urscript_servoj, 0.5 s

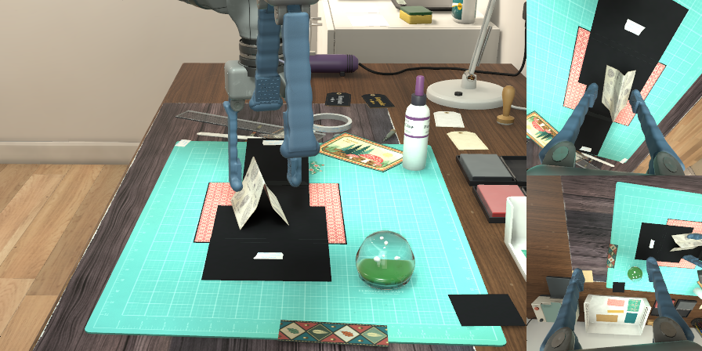R joints 99 34 -99 90 130 -104 83, 574 -165 239, 0 0 -100, -8 100 0, 124. L joints 69 24 -81 76 -141 103 -68, 596 122 62, 1 0 -100, -100 -4 -1, 66. Camera 463 -864 475, 12 92 -38, 99 -13 -1
servoj([1.7225, 0.5914, -1.7316, 1.5674, 2.2622, -1.8065, 1.4456]) # right
rq_move(0) # right
servoj([1.2080, 0.4236, -1.4193, 1.3347, -2.4527, 1.7934, -1.1901]) # left
rq_move(120) # left

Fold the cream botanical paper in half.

servoj([1.2141, 0.4372, -1.4283, 1.3747, -2.4530, 1.8133, -1.1714]) # left
rq_move(254) # left
